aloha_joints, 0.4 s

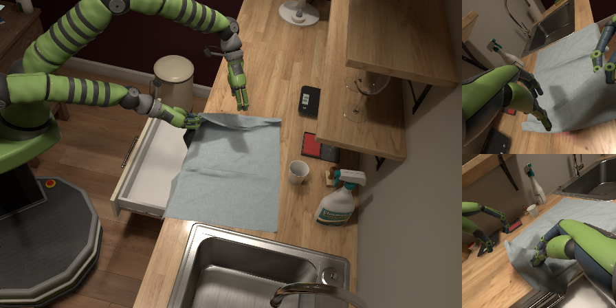R joints -72 91 4 42 -80 20 152, 337 692 1009, -14 83 -55, 99 11 -9, 0, tips 15 38 145, 22 48 146, 7 47 145. L joints 57 24 -18 77 47 59 -112, 371 841 1052, 5 14 -99, -97 22 -2, 60, tips 15 -3 145, 23 -78 144, 6 -78 144. Torso joints 523. Camera 1200 160 2098, -48 40 -79, 54 84 10
[0.997, 0.419, -0.319, 1.340, 0.820, 1.029, -1.962, 0.51, 0.015, -0.003, 0.145, 0.023, -0.078, 0.144, 0.006, -0.078, 0.144, -1.254, 1.584, 0.063, 0.738, -1.391, 0.354, 2.648, 0.00, 0.015, 0.038, 0.145, 0.022, 0.048, 0.146, 0.007, 0.047, 0.145, 0.523]

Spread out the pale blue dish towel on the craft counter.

[0.952, 0.351, -0.323, 1.454, 0.726, 1.115, -1.906, 0.51, 0.015, -0.003, 0.145, 0.023, -0.078, 0.144, 0.006, -0.078, 0.144, -1.254, 1.585, 0.063, 0.736, -1.390, 0.355, 2.648, 0.00, 0.017, 0.068, 0.139, 0.018, 0.025, 0.134, 0.006, 0.035, 0.138, 0.523]
